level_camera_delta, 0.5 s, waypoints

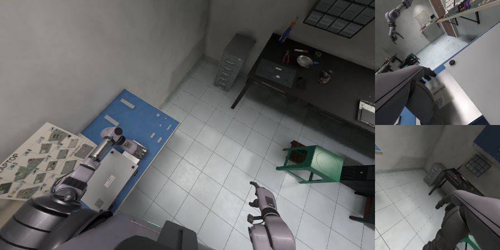R 336 732 -95, 0 100 0, 32 0 95, 56, tips 15 -2 124, 25 95 126, 5 44 74, -11 40 66, -27 38 60. L -370 888 141, 1 100 -3, -84 3 54, 96, tips 16 22 118, 27 -116 118, 5 -116 120, -17 -116 116, -43 -115 94. Base. Head 19 69. Camera 1710, 0 93 36, 100 0 0

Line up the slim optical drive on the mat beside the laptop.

R500500500t500501501i500500500m500500500r500500500l500500500 L486499477t500466508i500520506m500512502r499507502l500499499 B500500500
